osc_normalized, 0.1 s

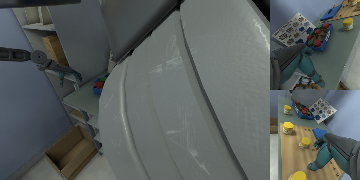R 138 -519 138, 0 1 -100, 87 50 1, 68, tips 15 5 125, 24 88 125, 6 89 126, -10 40 66. L 303 246 114, 0 0 -100, -71 71 0, 96, tips 15 12 123, 21 -106 124, 4 -106 125, -13 -107 122. Base. Camera -242 -350 532, 77 23 -59, 26 -97 -5

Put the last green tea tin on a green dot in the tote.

[-0.078, -0.106, -0.018, 0.000, 0.000, 0.000, -0.46, 0.000, 0.000, 0.000, 0.001, 0.007, 0.000, 0.000, 0.000, 0.000, 0.000, 0.000, 0.000, 0.000, 0.000, 0.000, 0.000, 0.000, 0.000, -1.00, 0.000, 0.000, 0.000, 0.000, 0.000, 0.000, 0.000, 0.000, 0.000, 0.000, 0.000, 0.000, 0.000, 0.000, 0.000]
